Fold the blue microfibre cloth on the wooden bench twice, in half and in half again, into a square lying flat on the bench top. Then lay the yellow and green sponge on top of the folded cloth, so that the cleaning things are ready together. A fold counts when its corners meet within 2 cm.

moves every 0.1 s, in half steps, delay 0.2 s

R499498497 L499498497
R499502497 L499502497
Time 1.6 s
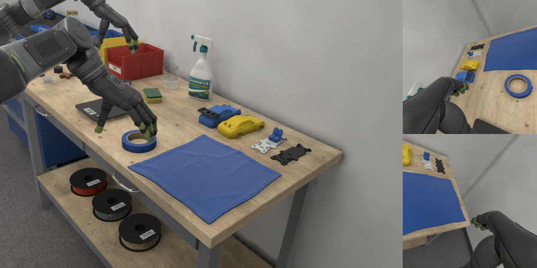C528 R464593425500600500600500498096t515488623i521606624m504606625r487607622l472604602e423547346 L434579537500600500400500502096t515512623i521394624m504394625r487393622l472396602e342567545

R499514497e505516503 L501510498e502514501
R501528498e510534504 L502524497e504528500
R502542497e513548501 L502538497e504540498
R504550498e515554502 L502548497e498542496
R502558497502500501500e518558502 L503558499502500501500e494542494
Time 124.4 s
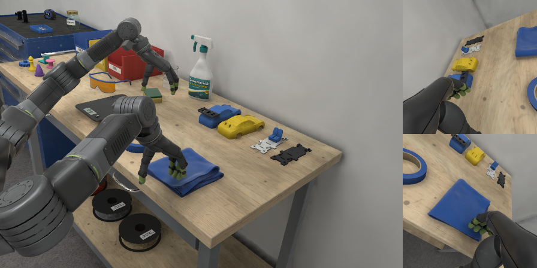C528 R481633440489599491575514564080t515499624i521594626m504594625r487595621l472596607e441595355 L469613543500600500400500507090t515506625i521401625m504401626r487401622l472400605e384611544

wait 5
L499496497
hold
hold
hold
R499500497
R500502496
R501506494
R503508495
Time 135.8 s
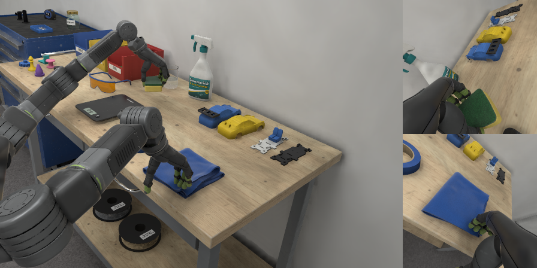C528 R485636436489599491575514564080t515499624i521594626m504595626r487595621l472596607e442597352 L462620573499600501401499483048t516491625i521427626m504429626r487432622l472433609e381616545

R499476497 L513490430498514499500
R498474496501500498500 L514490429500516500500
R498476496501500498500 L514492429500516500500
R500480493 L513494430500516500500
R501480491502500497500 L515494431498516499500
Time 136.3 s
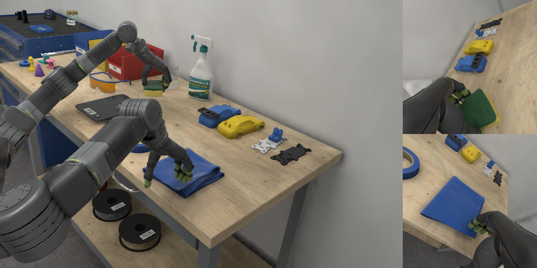C528 R485631435490599492575513564081t515499624i521594626m504595626r487595621l472596607e441595352 L466619557499600501400499495048t516491625i521427626m504429626r487432622l472433609e381616545

R503480483 L518496431498516499500
R503482476504500498500 L516498430500516500500
R506484468504500498500 L515500431500518500500
R508484465505500496500 L513498430500518500500
R511484460503502495500 L512498432500518500500
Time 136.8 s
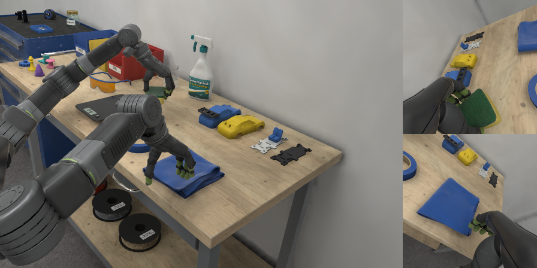C528 R487627431492600494576510565081t515499624i521594626m504595626r487595621l472596607e440594348 L470619540500600501400499510048t516491625i521427626m504429626r487432622l472433609e383614545

R512484455503502495500 L511500429498518499500
R514484452503502495500 L511500429498518499500
R516486449506502494500 L511498429500518500500
R517490447506502494500 L512496432500518500500
R517490447505502496500 L515498431500520500500
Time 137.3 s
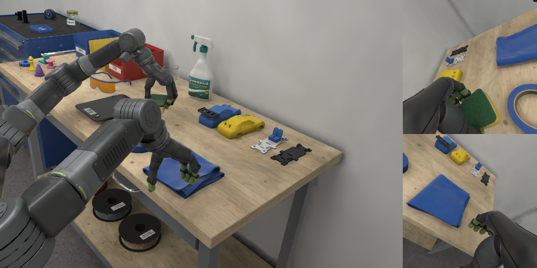C528 R490623420497600497577504564081t515499624i521594626m504595626r487595621l472596607e439594337 L473619522500600501403500525048t516491625i521427626m504429626r487432622l472433609e386611543

R518490450503502495500 L515496431498520499500
R516492451503502495500 L514496429498518499500
R514494455504500493500 L515498427500518500500
R513494456505502496500 L517498424500518500500
R514496459505502496500e490504470 L517500424500518500500
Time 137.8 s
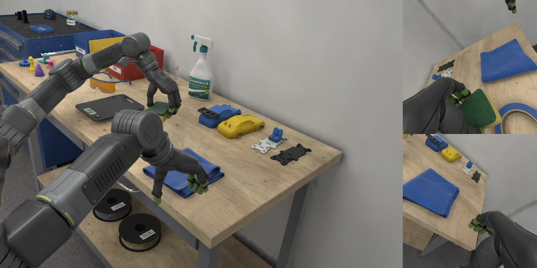C528 R495622408501600501578498563081t515499624i521594626m504595626r487595621l472596607e437597327 L477619505500600500409500541048t516491625i521427626m504429626r487432622l472433609e391606540

R514496459505502496500 L515500427498516499500e532486482
R513496461503502495500 L515504431498516499500
R513500461503502495500 L517506435500516500500
R513494461503500495500 L519506436501518498500
R514498459503502495500 L522512436501518498500
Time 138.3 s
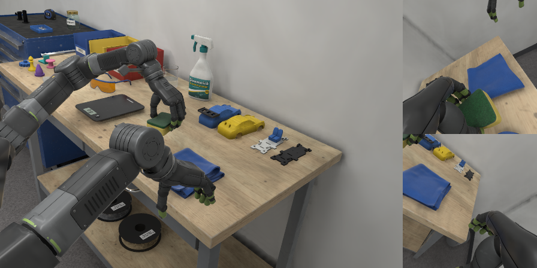C528 R499622399505600505579493561081t515499624i521594626m504595626r487595621l472596607e435599320 L482621487499600500416499554048t516491625i521427626m504429626r487432622l472433609e399601536

R514500459503502495500 L523516437498516499500
R512502463502502497500 L523514441498514499500
R510500466504502498500e491506480 L520512446500514500500
R508498472 L515510450500512500500e534496479
R504496474502502497500 L513508461500510500500
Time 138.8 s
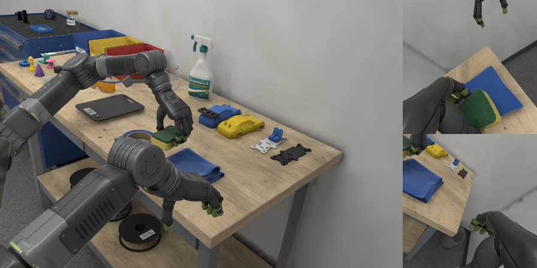C528 R503622389509599507579489560081t515499624i521594626m504595626r487595621l472596607e432602313 L487624472500600501424500565048t516491625i521427626m504429626r487432622l472433609e407598530

R503498481 L512508470498506499500
R502496485501500498500 L509504478498504499500
R501496491501500498500 L504500486501504498500
R501496494 L501498491
hold
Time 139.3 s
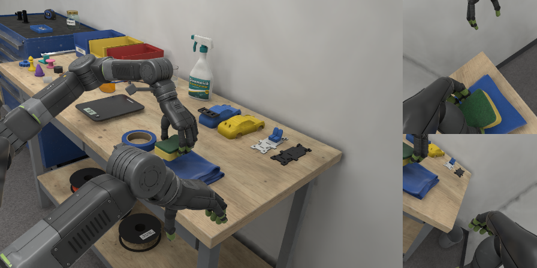C528 R504622385511599508579487559081t515499624i521594626m504595626r487595621l472596607e431602310 L490626465500600500428500569048t516491625i521427626m504429626r487432622l472433609e412597527

R498498499
hold
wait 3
L499498497
L503498492
L507500485
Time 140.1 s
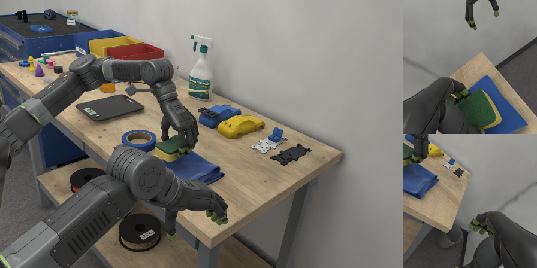C528 R504622385511599508579486559081t515499624i521594626m504595626r487595621l472596607e431602310 L490626465500600501428500570048t516491625i521427626m504429626r487432622l472433609e413597526

L508504479
L511508479
L514512478
L514512478
L512512477
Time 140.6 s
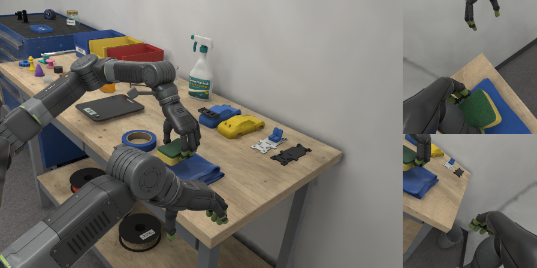C528 R504622385511599508579486559081t515499624i521594626m504595626r487595621l472596607e431602310 L493628461500600501429500570048t516491625i521427626m504429626r487432622l472433609e416596523

L511512479
L511514479
L510514480
L510512480
L511514483
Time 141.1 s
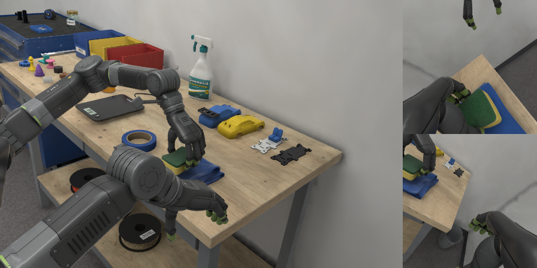C528 R504622385511599508579486559081t515499624i521594626m504595626r487595621l472596607e431602310 L496632455500600501428500570048t516491625i521427626m504429626r487432622l472433609e420596520

L511516483
L510518488
L509518489
L507512493
L503506495
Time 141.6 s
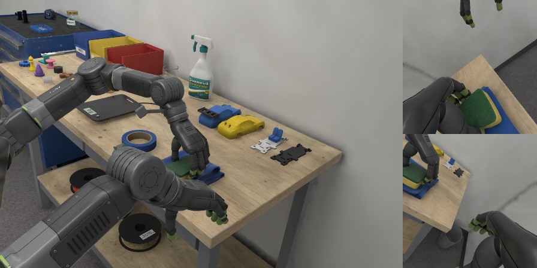C528 R504622385511599508579486559081t515499624i521594626m504595626r487595621l472596607e431602310 L499636452500600501428500570048t516491625i521427626m504429626r487432622l472433609e423597518

L499502497
hold
hold
hold
L498496499
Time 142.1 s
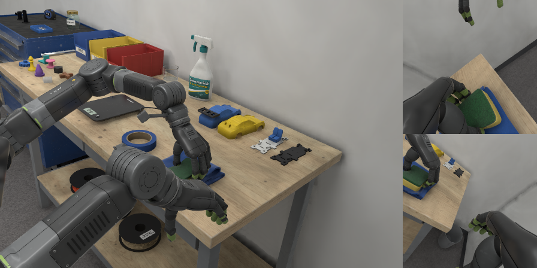C528 R504622385511599508579486559081t515499624i521594626m504595626r487595621l472596607e431602310 L500638451500600501428500570048t516491625i521428626m504429626r487433622l472433609e423597517

L498492499
L498486496
L498482496
L498480496
L497482498
L497488493
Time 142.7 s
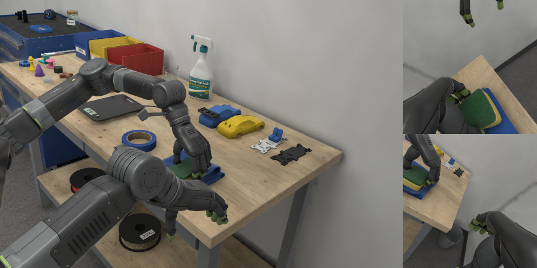C528 R504622385511599508580486559081t515499624i521594626m504595626r487595621l472596607e431602310 L500636450500600501428500570048t516491625i521428626m504429626r487433622l472433609e423596516

L499494487
L498498485
L498498485
L497502486
L499506490
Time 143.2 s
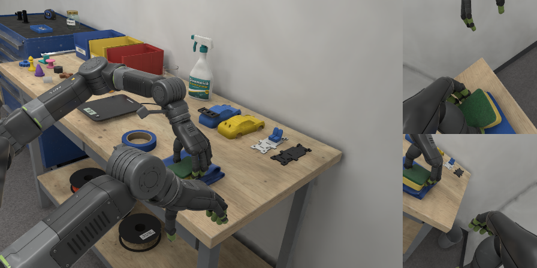C528 R504622385511599508579486559081t515499624i521594626m504595626r487595621l472596607e431602310 L500634448500600501428500570048t516491625i521428626m504429626r487433622l472433609e424595515

L500512496
L501514498
L501514498
L500510500
L500504500
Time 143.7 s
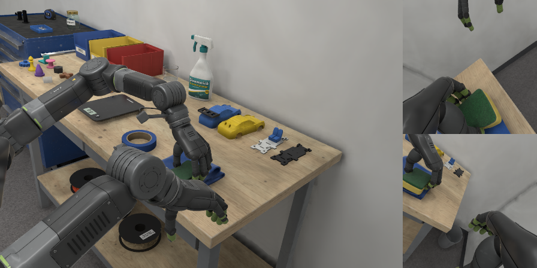C528 R504622385511599508579486559081t515499624i521594626m504595626r487595621l472596607e431602310 L501637446500600501428500570048t516491625i521428626m504429626r487433622l472433609e425596514

hold
hold
hold
Lt499495500i500499500m500498500r500499501l500497500
Lt499505501i500487502m500486501r500485502l500487500
L497498501t499515500i500477501m500474501r501472500l499474498
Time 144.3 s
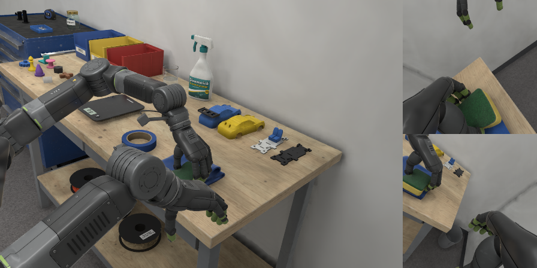C528 R504622385511599508579486559081t515499624i521594626m504595626r487595621l472596607e431602310 L501638446500600501428500570048t516491625i521428626m504429626r487432622l472433609e425596514

Lt499517499i500476499m500477501r501473500l499474496
Lt499515497i500483497m500480498r501481499l500479493
Lt500507498i500490498r500488498l501489495
Lt500502500l501494497
hold
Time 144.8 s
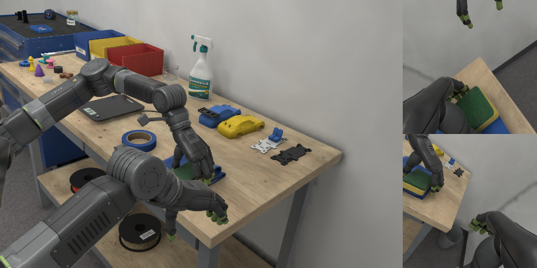C528 R504622385511599508579486559081t515499624i521594626m504595626r487595621l472596607e431602310 L501638446500600501428500570096t515510623i521399626m504399626r488400623l471401605e425596514

hold
hold
L499496502
L499494502
L497492501
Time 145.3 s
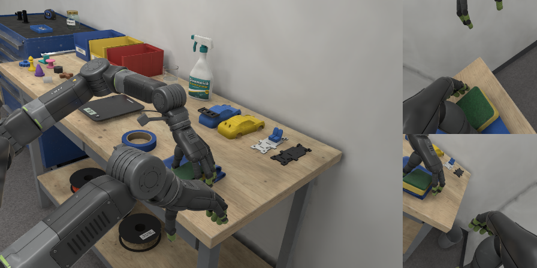C528 R504622385511599508579486559081t515499624i521594626m504595626r487595621l472596607e431602310 L501638446500600501428500570096t515511623i521396625m504395625r487395621l472397603e425596514

L496492500
L494490501
L493490503e501508503
L493484503
L493480503
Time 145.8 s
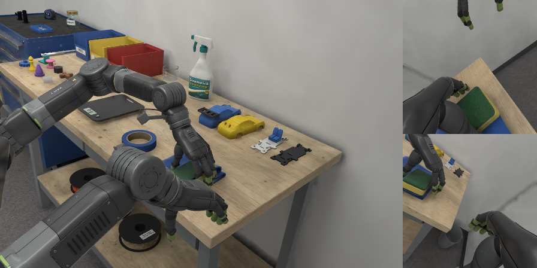C528 R504622385511599508579486559081t515499624i521594626m504595626r487595621l472596607e431603310 L500636447500600501428500570096t515511623i521396625m504395625r487395621l472397603e424596515

L496464500
L497456498
L497448498
L492442497
L481440497
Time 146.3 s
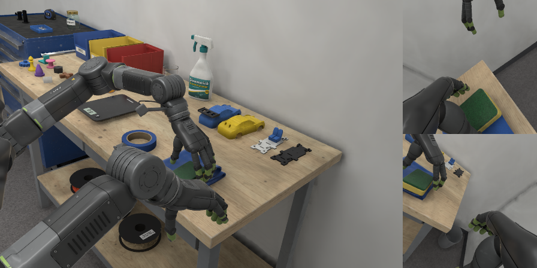C528 R504621385511599508579486559081t515499624i521594626m504595626r487595621l472596607e431603310 L500629447501600501428500570096t515511623i521396625m504395625r487395621l472397603e424593514

L464436497
L446438496
L426442498
L415452501
L414460505
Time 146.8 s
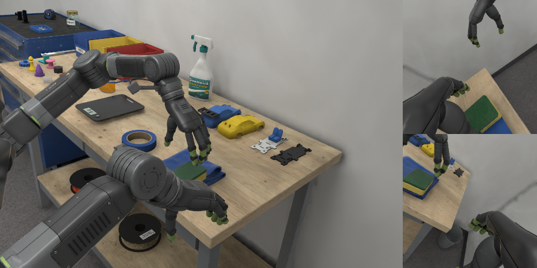C528 R504622385511599508579486559081t515499624i521594626m504595626r487595621l472596607e431603310 L492615447501600501428500570096t515511623i521396625m504395625r487395621l472397603e418587515

L418468503
L430476499499500502500e473498521
L444482495
L459490498
L475496498
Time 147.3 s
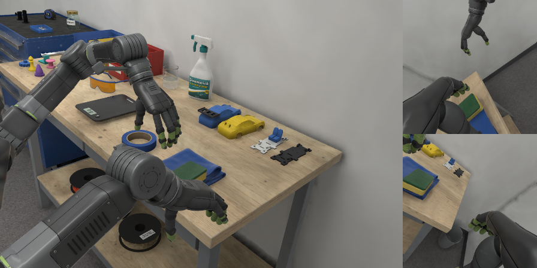C528 R504622385511599508579486559081t515499624i521594626m504595626r487595621l472596607e431602310 L472606448501600500428500570096t515511623i521396625m504395625r487395621l472397603e408585522

L488496500
hold
hold
L498498499
hold
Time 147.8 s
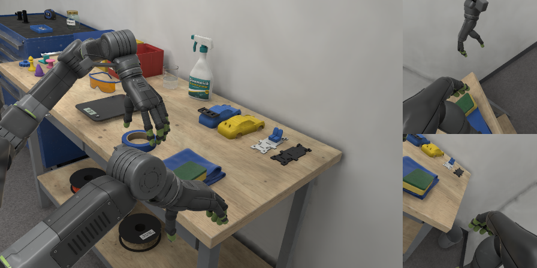C528 R504622385511599508579486559081t515499624i521594626m504595626r487595621l472596607e431603311 L468606448500600500428500570096t515511623i521396625m504395625r487395621l472397603e407585523

hold
hold
L497500501
hold
hold
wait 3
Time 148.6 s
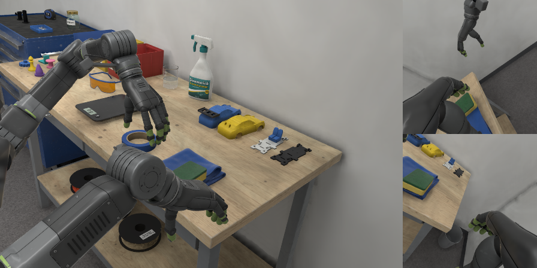C528 R504622385511599508579486559081t515499624i521594626m504595626r487595621l472596607e431603310 L468606448500600500428500570096t515511623i521396625m504395625r487395621l472397603e406585523

hold
hold
hold
hold
hold
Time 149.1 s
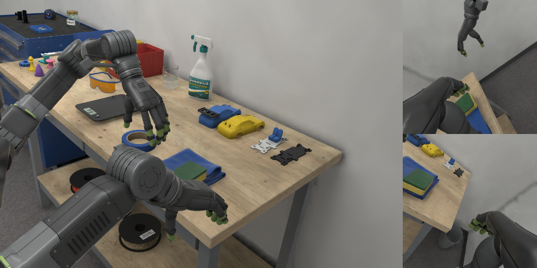C528 R504622385511599508579486559081t515499624i521594626m504595626r487595621l472596607e431603310 L468606448500600500428500570096t515511623i521396625m504395625r487395621l472397603e406585523

done
